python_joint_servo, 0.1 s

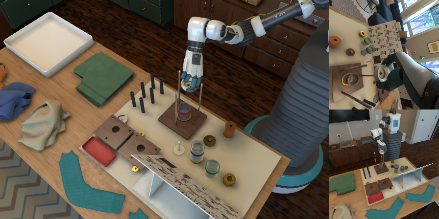R joints 40 40 92 55 -92 -45, 560 -428 308, 23 -21 -95, 69 72 1, 50, tips 15 12 124, 24 77 126, 7 77 126, -10 43 56, -22 42 51. Torso joints 417. Base. Camera 1173 -17 1199, -42 -38 -83, -63 77 -3
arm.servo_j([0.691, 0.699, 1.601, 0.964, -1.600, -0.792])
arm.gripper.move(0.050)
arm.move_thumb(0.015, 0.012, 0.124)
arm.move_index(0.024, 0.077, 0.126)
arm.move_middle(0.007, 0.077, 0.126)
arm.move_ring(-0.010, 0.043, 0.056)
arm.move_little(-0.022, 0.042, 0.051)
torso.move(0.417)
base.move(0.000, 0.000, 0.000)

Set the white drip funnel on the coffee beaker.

arm.servo_j([0.660, 0.752, 1.626, 0.953, -1.570, -0.720])
arm.gripper.move(0.036)
arm.move_thumb(0.016, 0.031, 0.122)
arm.move_index(0.023, 0.069, 0.125)
arm.move_middle(0.006, 0.067, 0.123)
arm.move_ring(-0.010, 0.044, 0.056)
